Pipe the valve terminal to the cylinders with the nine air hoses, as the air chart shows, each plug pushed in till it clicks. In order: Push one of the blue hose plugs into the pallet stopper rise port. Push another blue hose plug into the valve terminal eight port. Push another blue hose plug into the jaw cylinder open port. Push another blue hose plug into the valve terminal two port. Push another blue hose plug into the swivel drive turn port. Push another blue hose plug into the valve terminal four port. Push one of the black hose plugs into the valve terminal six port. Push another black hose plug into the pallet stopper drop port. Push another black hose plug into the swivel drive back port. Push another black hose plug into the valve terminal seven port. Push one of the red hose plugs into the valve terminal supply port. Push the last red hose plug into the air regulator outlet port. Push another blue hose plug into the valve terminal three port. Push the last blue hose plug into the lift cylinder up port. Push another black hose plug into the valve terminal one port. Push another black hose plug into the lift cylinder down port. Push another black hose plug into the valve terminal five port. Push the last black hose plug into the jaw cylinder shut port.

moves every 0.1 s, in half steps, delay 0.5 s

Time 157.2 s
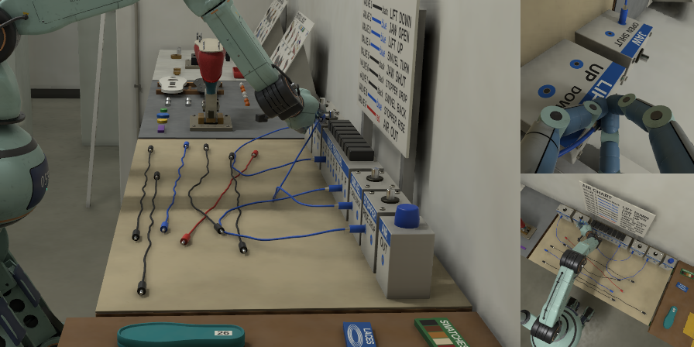C516 R534608764537536586528408526000t500494647i507502647m496505646e454521700

R503498499t500494500i505504500m493504500
R504498498m495502500
hold
Ri502501500m499501500
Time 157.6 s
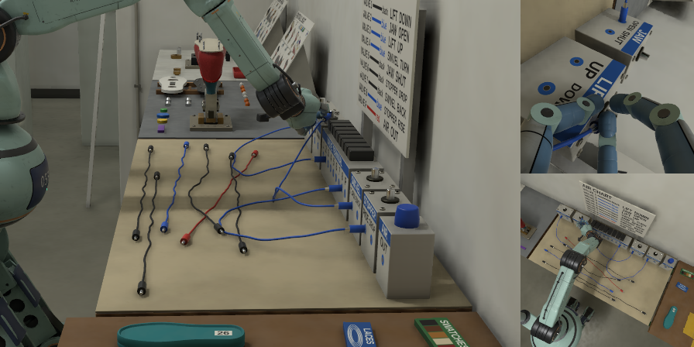C516 R534608763537536586528408526010t500487647i511506647m489506647e454521700

hold
hold
hold
hold
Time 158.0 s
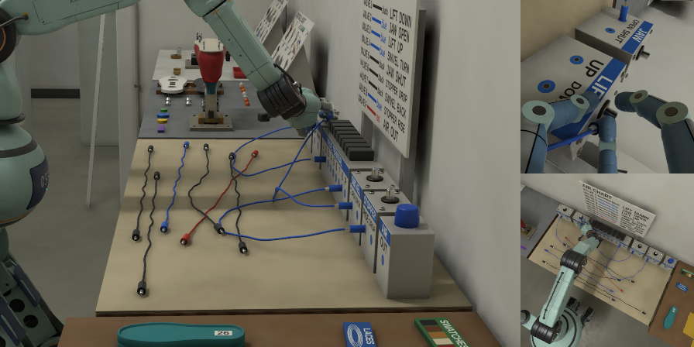C516 R535608763537536586528408526022t500481647i516510647m483510646e454521700

R500496500
R499490502
R497478501
R496470500502502501500
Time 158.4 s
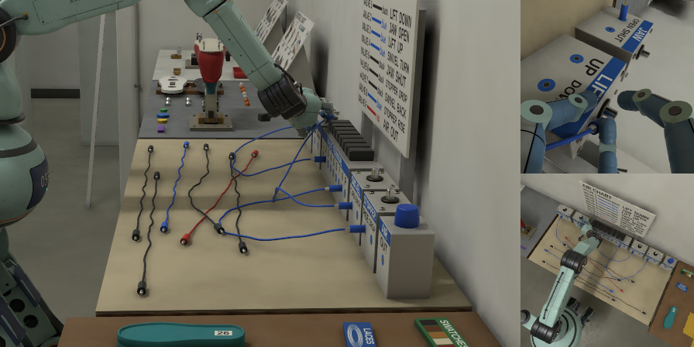C516 R535608763537536586528408526024t500480647i517510647m483510646e454521700

R498472499504510509500
R500476500507520516500
R501484503510524518500
R502490501509524520500
